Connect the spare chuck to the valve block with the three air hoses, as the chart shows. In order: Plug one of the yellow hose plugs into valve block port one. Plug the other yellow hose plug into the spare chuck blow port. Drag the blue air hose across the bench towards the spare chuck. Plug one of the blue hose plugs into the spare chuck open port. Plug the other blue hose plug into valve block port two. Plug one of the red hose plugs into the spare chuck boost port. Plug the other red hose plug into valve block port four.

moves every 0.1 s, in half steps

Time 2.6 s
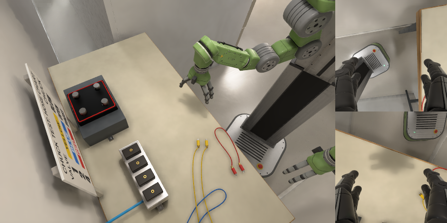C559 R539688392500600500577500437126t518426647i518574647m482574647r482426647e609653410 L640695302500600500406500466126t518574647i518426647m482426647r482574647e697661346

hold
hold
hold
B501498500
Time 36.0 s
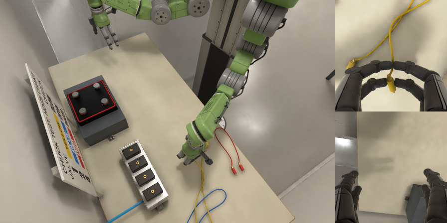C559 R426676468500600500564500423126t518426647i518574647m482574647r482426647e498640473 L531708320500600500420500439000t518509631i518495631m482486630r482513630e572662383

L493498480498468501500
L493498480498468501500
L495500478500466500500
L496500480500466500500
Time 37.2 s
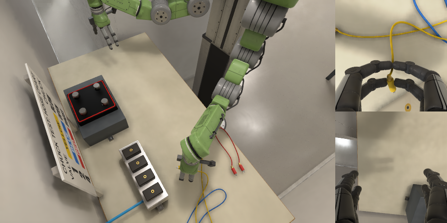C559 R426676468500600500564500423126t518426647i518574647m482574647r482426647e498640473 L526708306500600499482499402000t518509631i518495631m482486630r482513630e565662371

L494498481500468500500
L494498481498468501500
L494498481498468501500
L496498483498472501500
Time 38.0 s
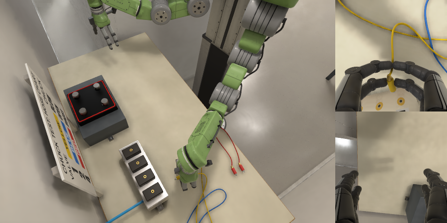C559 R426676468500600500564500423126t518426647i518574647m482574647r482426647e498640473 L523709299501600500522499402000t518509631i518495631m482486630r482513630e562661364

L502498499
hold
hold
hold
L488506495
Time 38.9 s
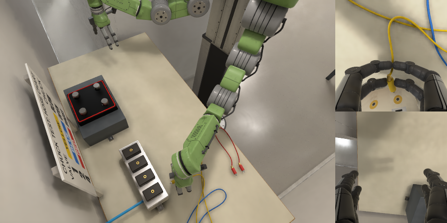C559 R426676468500600500564500423126t518426647i518574647m482574647r482426647e498640473 L518712295500600500522500402000t518509631i518495631m482486630r482513630e559660360

L477512485
L485506492
L495500497
hold
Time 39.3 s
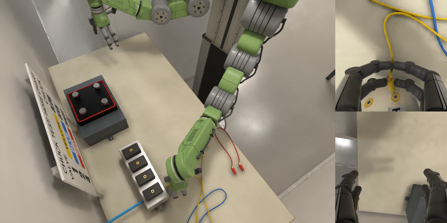C559 R426676468500600500564500423126t518426647i518574647m482574647r482426647e499640473 L514714293500600500522500402000t518509631i518495631m482487630r482513630e556659358

hold
hold
hold
L497500500
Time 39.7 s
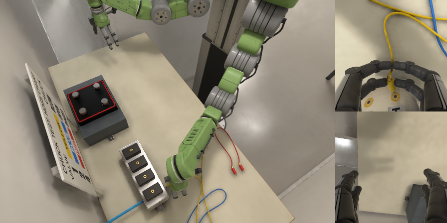C559 R426676468500600500564500423126t518426647i518574647m482574647r482426647e498640473 L514714293499600499522500402000t518509631i518495631m482487630r482513630e556659358

L494500500
L493500498
L495500497
L495498497
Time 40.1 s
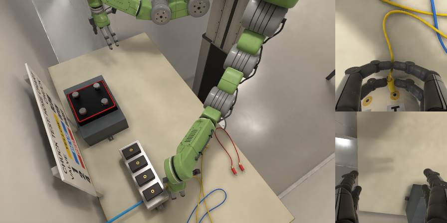C559 R426676468500600500564500423126t518426647i518574647m482574647r482426647e498640473 L512714292499600500522500402000t518509631i518495631m482487630r482513630e555658357

L495498497
L496498498
L501498502
hold
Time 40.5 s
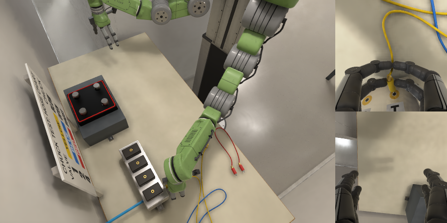C559 R426676468500600500564500423126t518426647i518574647m482574647r482426647e498640473 L512714292499600499522500402000t518509631i518495631m482486630r482513630e555658357

L501498502
hold
hold
hold
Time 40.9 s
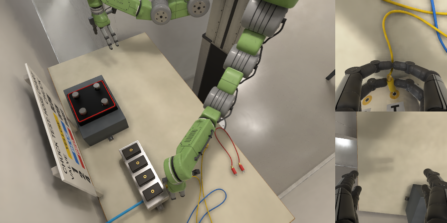C559 R426676468500600500564500423126t518426647i518574647m482574647r482426647e498640473 L512714292499600499522500402000t518509631i518495631m482486630r482513630e555658357

hold
L503498503
L503496503
L503494503
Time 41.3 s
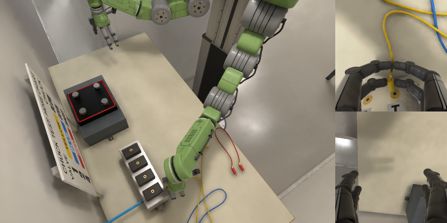C559 R426676468500600500564500423126t518426647i518574647m482574647r482426647e498640473 L512714292499600499522500402000t518509631i518495631m482486630r482513630e555658357

L501492502
L500496500
L499498498
hold
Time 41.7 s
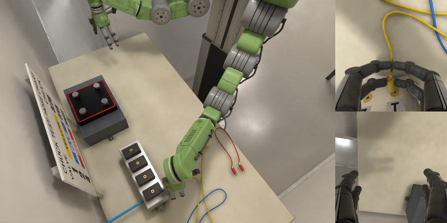C559 R426676468500600500564500423126t518426647i518574647m482574647r482426647e498640473 L512713292499600499522499402000t518509631i518495631m482486630r482513630e555658357

L499498498
hold
L497498500
hold
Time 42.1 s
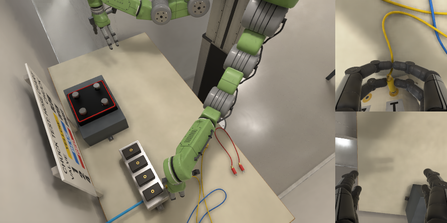C559 R426676468500600500564500423126t518426647i518574647m482574647r482426647e498640473 L512713291499600500522500402000t518509631i518495631m482486630r482513630e555657356

L496498498
L496498498
hold
L501498502
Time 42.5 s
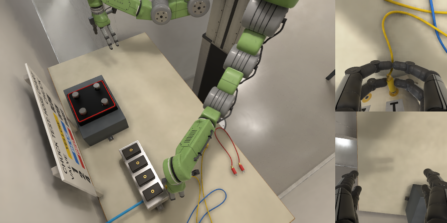C559 R426676468500600500564500423126t518426647i518574647m482574647r482426647e498640473 L511713291499600500522500402000t518509631i518495631m482486630r482513630e554657356

hold
hold
hold
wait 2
L498496501500498500500
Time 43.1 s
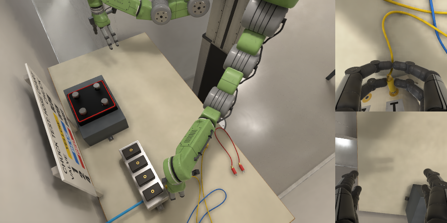C559 R426676468500600500564500423126t518426647i518574647m482574647r482426647e498640473 L512713291499600499522500402000t518509631i518495631m482486630r482513630e555657356

L498496501500494500500
L500498503500490500500
L500498503500490500500
L500498503500490500500
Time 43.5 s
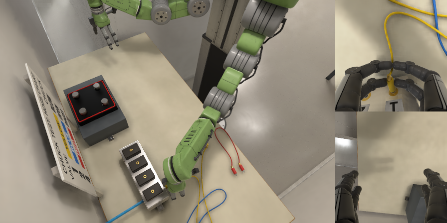C559 R426676468500600500564500423126t518426647i518574647m482574647r482426647e498640473 L511713292499600500528500404000t518509631i518495631m482486630r482513630e555658356

L498498501499490498500
L498498501499490498500
L498498501500490500500
L498498501500490500500
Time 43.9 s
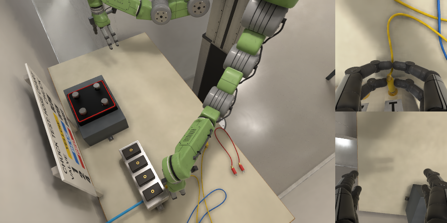C559 R426676468500600500564500423126t518426647i518574647m482574647r482426647e498640473 L511713292500600499535499406000t518509631i518495631m482486630r482513630e554658357

L497498500500490500500
L497498500500490500500
L499498498500490500500
L499498498500490500500
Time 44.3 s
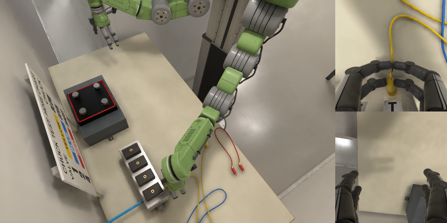C559 R426676468500600500564500423126t518426647i518574647m482574647r482426647e498640473 L511713292500600499541499409000t518509631i518495631m482486630r482512630e554658357

hold
hold
Lt500495497i500507496r500496498
Lt500492495i500512492m500511494r500491495
Lt500489493i500517488m500516491r500486492
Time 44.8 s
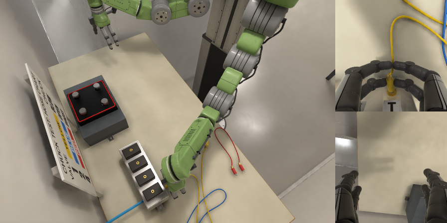C559 R426676468500600500564500423126t518426647i518574647m482574647r482426647e498640473 L511713292500600500544500410000t518509631i518495631m482486630r482512629e554658357

Lt500489492m500517490
L500496497i500517488r500486492
Lt500489492
L500496497
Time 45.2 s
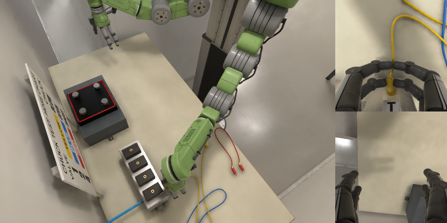C559 R426676468500600500564500423126t518426647i518574647m482574647r482426647e498640473 L511713292500600500544500410000t518509631i518495631m482486630r482511629e554658356

L499496496
hold
hold
L497498497
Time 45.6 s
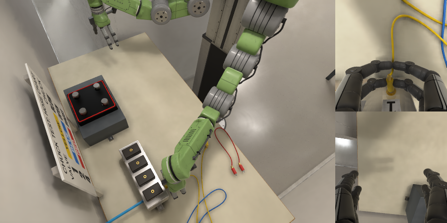C559 R426676468500600500564500423126t518426647i518574647m482574647r482426647e498640473 L511713292500600500544500410000t518509631i518495631m482486630r482510629e554658356

hold
L496498495
hold
L496496495
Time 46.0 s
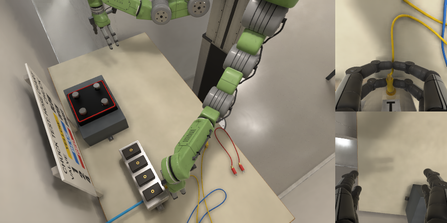C559 R426676468500600500564500423126t518426647i518574647m482574647r482426647e498640473 L511713292500600500544500410000t518509631i518495631m482486630r482510629e554657356

hold
L493498495
hold
L493496495
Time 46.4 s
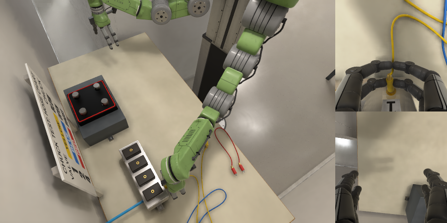C559 R426676468500600500564500423126t518426647i518574647m482574647r482426647e498640473 L510713292500600500544500410000t518509631i518495631m482486630r482510629e554657356

hold
L492496494
hold
L492496494
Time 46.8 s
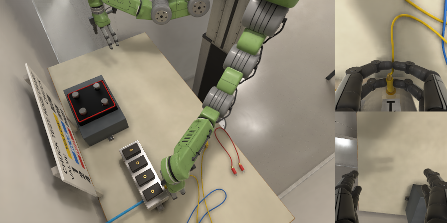C559 R426676468500600500564500423126t518426647i518574647m482574647r482426647e498640473 L510713292500600500544500410000t518509631i518495631m482486630r482510629e553657356

hold
L491494492
hold
hold
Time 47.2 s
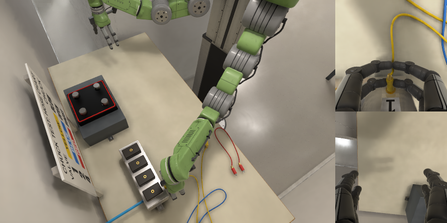C559 R426676468500600500564500423126t518426647i518574647m482574647r482426647e498640473 L510713291500600500544500410000t518509631i518495631m482486630r482510629e553657355

L493496495
L495496497
hold
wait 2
L499496498
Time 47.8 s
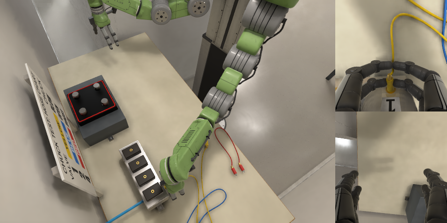C559 R426676468500600500564500423126t518426647i518574647m482574647r482426647e498640473 L510713291500600500544500410000t518509631i518495631m482487630r482510629e553657355

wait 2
L500496500
hold
L500498500
hold
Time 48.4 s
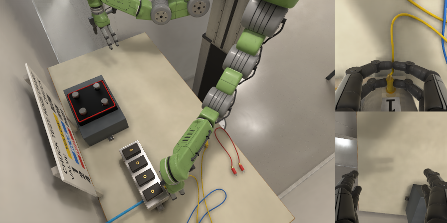C559 R426676468500600500564500423126t518426647i518574647m482574647r482426647e498640473 L510713291500600499544499410000t518509631i518495631m482487630r482511629e553657355

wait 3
L501498502
L504498502
L504498502
L505498503
hold
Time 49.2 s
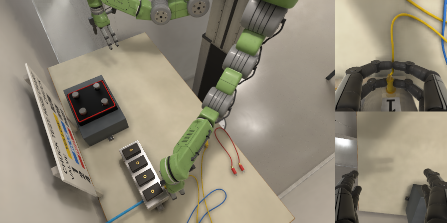C559 R426676468500600500564500423126t518426647i518574647m482574647r482426647e498640473 L510713291500600499544499410000t518509631i518495631m482487630r482511629e553657356

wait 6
L504498502t500491493i500514489m500514492r500489493
L501498502t500500497i500501495m500505497r500498498
Lt500512501i500486499m500494500r500509501
Lt500515501i500481500m500489501r500513502
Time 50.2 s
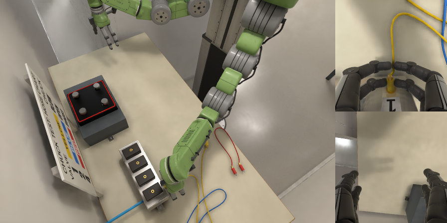C559 R426676468500600500564500423126t518426647i518574647m482574647r482426647e499640473 L510713291500600499544499410008t518514630i518490629m482485630r482514629e553657356

L503500500t500514502i500481502m500488501r500513502
Lt500507500i500489501m500492501r500508501
L503496500t500502499i500496500m500497500r500503500
L501492502
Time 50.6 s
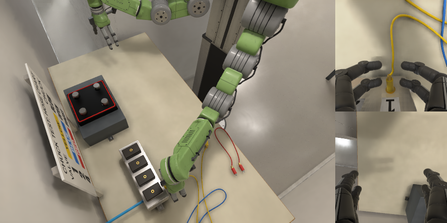C559 R426676468500600500564500423126t518426647i518574647m482574647r482426647e498640473 L510713291500600499544499410033t518525631i518476631m482475631r482524631e553657356

L501492502m500501500
hold
hold
hold
L507480505
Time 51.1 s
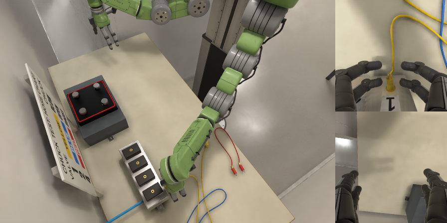C559 R426676468500600500564500423126t518426647i518574647m482574647r482426647e499640473 L510712291500600499544499410033t518524630i518476630m482476631r482524631e553657356

L513464510500504500500
L524470519500516500500
L533486527502528499500
L532496528502534499500
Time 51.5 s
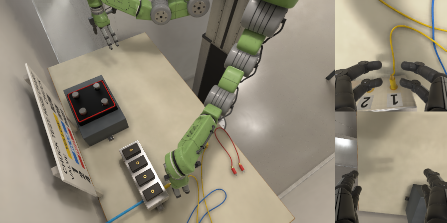C559 R426676468500600500564500423126t518426647i518574647m482574647r482426647e499640473 L514707295500600499534499406033t518524630i518476630m482476631r482524631e557658359

L526500525500536500500
L521500522500536500500
L521498519502534499500
L521498519502534499500
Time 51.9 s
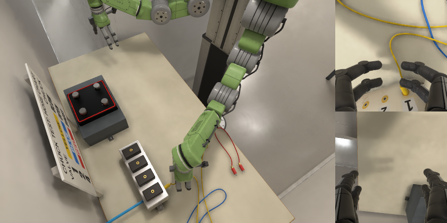C559 R426676468500600500564500423126t518426647i518574647m482574647r482426647e498640473 L519707300500600499507499400033t518524630i518476630m482476631r482524631e560660364

L522498523500534500500
L524498525500534500500
L525498523500534500500
L525500523500536500500
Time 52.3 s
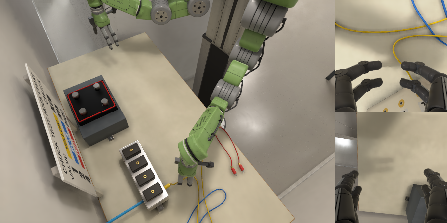C559 R426676468500600500564500423126t518426647i518574647m482574647r482426647e498640473 L524706304500600499481499402033t518524630i518476630m482476631r482524631e564661369

L525500526502536499500
L525500526502534499500
L526502525500534500500
L528504523500534500500
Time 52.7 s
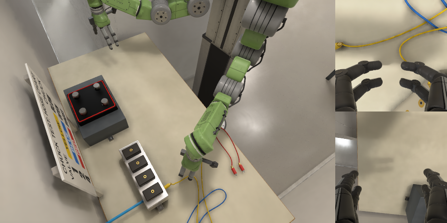C559 R426676468500600500564500423126t518426647i518574647m482574647r482426647e498640473 L529707310500600499456499410033t518524630i518476630m482476631r482524631e568662375

L528502523500534500500
L528504526502536499500
L526506528502536499500
L526506525500534500500
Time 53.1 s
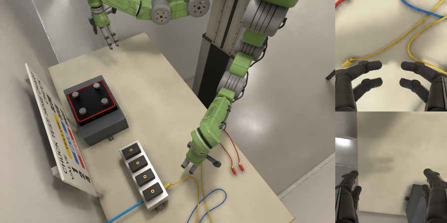C559 R426676468500600500564500423126t518426647i518574647m482574647r482426647e498640473 L535708316500600500434500425033t518524630i518476630m482476631r482524631e572662381

L528506526500534500500
L526506528500534500500
L526504528500534500500
L526504528500534500500
